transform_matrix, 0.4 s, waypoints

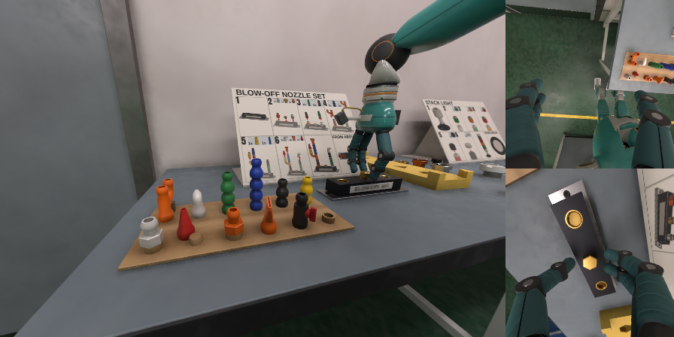R 483 -384 55, 0 0 -100, 95 -32 0, 41, tips 0 -30 145, 12 28 146, -12 28 146. L 464 245 338, 0 0 -100, 0 -100 0, 126, tips 0 75 145, 12 -74 147, -12 -74 147. Base. Head -16 15. Camera 188 -25 160, 93 -26 -26, -27 -96 0
right matrix: 0.324 0.946 -0.001 0.483 0.946 -0.324 0.000 -0.384 0.000 -0.001 -1.000 0.055; gripper: 0.041; thumb: 0.000 -0.030 0.145; index: 0.012 0.028 0.146; middle: -0.012 0.028 0.146
left matrix: 1.000 0.001 -0.001 0.464 0.001 -1.000 0.001 0.245 -0.001 -0.001 -1.000 0.338; gripper: 0.126; thumb: 0.000 0.075 0.145; index: 0.012 -0.074 0.147; middle: -0.012 -0.074 0.147
base: 0.000 0.000 0.000
head: -0.274 0.261

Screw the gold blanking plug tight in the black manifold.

right matrix: -0.483 0.875 0.000 0.484 0.875 0.483 0.000 -0.383 0.000 0.000 -1.000 0.056; index: 0.012 0.029 0.146
